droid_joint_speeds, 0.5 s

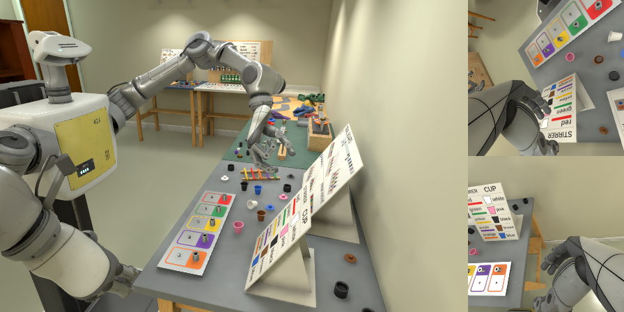R joints 56 109 -60 105 -52 61 -141, 478 -383 221, -27 64 -72, 84 -21 -50, 47, tips 13 19 134, 25 82 136, 7 82 135, -10 43 71. L joints 121 41 -120 73 -27 46 39, 736 -12 282, 77 -22 -60, 62 47 63, 47, tips 13 -19 134, 25 -82 135, 6 -82 135, -11 -44 72. Torso joints 635. Base. Camera 760 -677 579, -21 89 -40, 97 23 1

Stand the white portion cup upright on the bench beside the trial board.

[0.00, 0.00, 0.00, 0.00, 0.00, 0.01, 0.00, 0.55, 0.000, 0.000, 0.000, 0.000, 0.000, 0.000, 0.000, 0.000, 0.000, 0.000, 0.000, 0.000, -0.27, -0.42, -0.11, -0.15, -0.97, 1.23, -0.40, 0.55, 0.000, 0.000, 0.000, 0.000, 0.000, 0.000, 0.000, 0.000, 0.000, 0.000, 0.000, 0.000, -0.002, 0.000, 0.000, 0.000]
